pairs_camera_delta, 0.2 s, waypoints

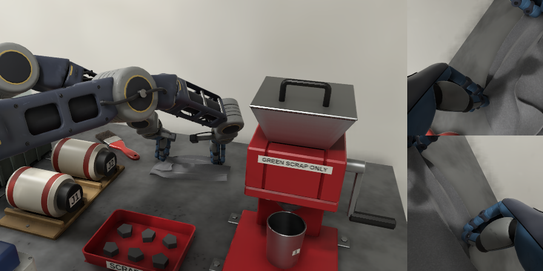R 34 74 1111, -1 89 45, -9 -45 89, 0, tips 13 34 104, 18 44 105, 3 43 105, -10 39 102. L -119 63 1128, -2 89 45, -32 42 -85, 0, tips 13 -34 105, 17 -44 106, 4 -37 104, -11 -39 102. Camera 580, 1 -89 -45

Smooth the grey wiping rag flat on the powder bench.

R: position x=+2 y=+3 z=+0 grip=+17 thumb thumb_x=-1 thumb_y=-13 thumb_z=+1 index index_x=+0 index_y=+13 index_z=+0 middle middle_x=+0 middle_y=+12 middle_z=+0 ring ring_x=-1 ring_y=+18 ring_z=+2 | L: position x=+0 y=+0 z=+0 grip=+46 thumb thumb_x=-1 thumb_y=+29 thumb_z=+1 index index_x=+1 index_y=-32 index_z=+1 middle middle_x=-1 middle_y=-41 middle_z=+3 ring ring_x=-1 ring_y=-35 ring_z=+3
